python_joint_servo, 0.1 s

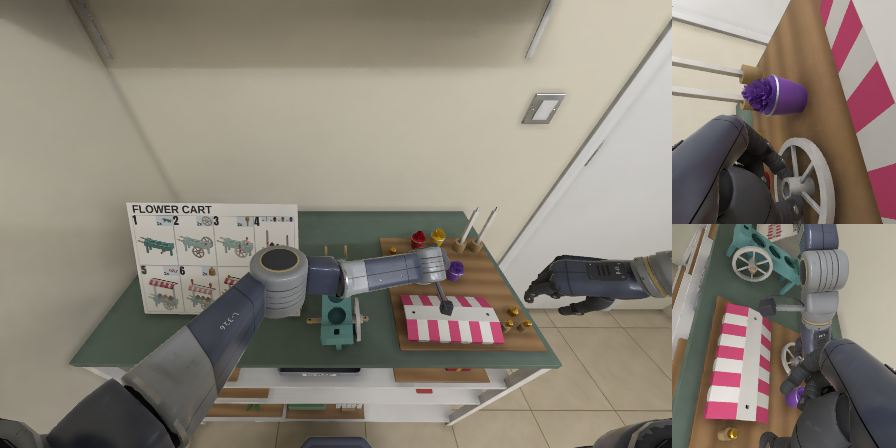R joints 94 64 -54 99 98 -103 -64, 354 -412 188, 15 -7 -99, 44 90 0, 25, tips 15 19 124, 15 75 125, 7 43 74, -10 40 66, -21 39 60. L joints -27 75 -91 42 40 -45 12, 561 -261 34, 49 20 -85, -38 93 0, 6, tips 15 -31 124, 16 -60 126, 6 -44 69, -10 -40 60, -21 -40 55. Torso joints 536. Base. Head 0 41. Camera 117 -3 605, 75 0 -66, 0 -100 0
right.servo_j([1.635, 1.110, -0.948, 1.730, 1.718, -1.806, -1.117])
right.gripper.move(0.025)
right.move_thumb(0.015, 0.019, 0.124)
right.move_index(0.015, 0.075, 0.125)
right.move_middle(0.007, 0.043, 0.074)
right.move_ring(-0.010, 0.040, 0.066)
right.move_little(-0.021, 0.039, 0.060)
left.servo_j([-0.478, 1.302, -1.584, 0.732, 0.698, -0.778, 0.214])
left.gripper.move(0.006)
left.move_thumb(0.015, -0.031, 0.124)
left.move_index(0.016, -0.060, 0.126)
left.move_middle(0.006, -0.044, 0.069)
left.move_ring(-0.010, -0.040, 0.060)
left.move_little(-0.021, -0.040, 0.055)
torso.move(0.536)
base.move(0.000, 0.000, 0.000)
head.move(0.000, 0.721)

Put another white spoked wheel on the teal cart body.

right.move_ring(-0.010, 0.040, 0.065)
right.move_little(-0.022, 0.039, 0.059)
left.servo_j([-0.477, 1.304, -1.582, 0.734, 0.700, -0.780, 0.213])
left.gripper.move(0.000)
left.move_thumb(0.016, -0.044, 0.120)
left.move_index(0.018, -0.047, 0.121)
left.move_middle(0.006, -0.044, 0.067)
left.move_ring(-0.010, -0.041, 0.058)
left.move_little(-0.021, -0.040, 0.053)
